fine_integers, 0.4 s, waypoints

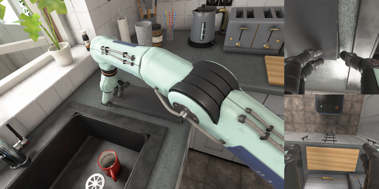R 527 65 1260, 0 0 -100, 0 100 0, 152, tips 0 -92 177, 15 90 178, -15 90 178. L 335 963 952, 9 24 -97, -100 -1 -10, 42, tips 0 33 177, 15 -32 178, -15 -32 178. Camera -76 560 1449, 64 38 -67, 40 -91 -13
52748,6477,126011,-28,-31410,-15,15230,0,-9176,17671,1517,9013,17823,-1517,9013,17823,33533,96280,95154,-20691,20262,1512,4227,0,3296,17671,1517,-3173,17794,-1517,-3188,17769

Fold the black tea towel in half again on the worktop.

52788,6466,125989,-30,-31413,-20,15230,0,-9174,17672,1517,9011,17824,-1517,9011,17824,29878,95721,97138,-20864,20084,1466,4248,0,3311,17667,1517,-3191,17788,-1517,-3209,17762
